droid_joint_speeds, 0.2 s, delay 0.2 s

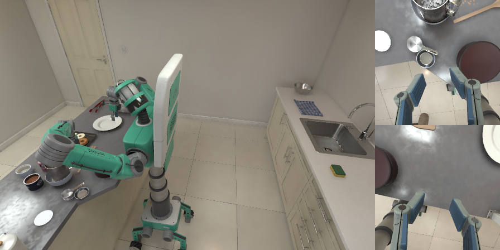R joints 110 49 99 130 -75 -98 82, 374 -218 291, 18 0 -98, 0 -100 0, 43. L joints 149 32 47 118 -57 -64 63, 433 202 290, 17 0 -99, 1 -100 0, 41. Torso joints 401. Base. Camera -360 922 1107, 12 -81 -58, -99 -15 1

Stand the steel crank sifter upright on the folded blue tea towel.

[0.00, 0.00, 0.00, 0.00, 0.00, 0.00, 0.01, 0.63, 0.00, 0.01, 0.00, 0.01, 0.00, 0.00, 0.00, 0.65, 0.000, 0.022, 0.009, -0.04]
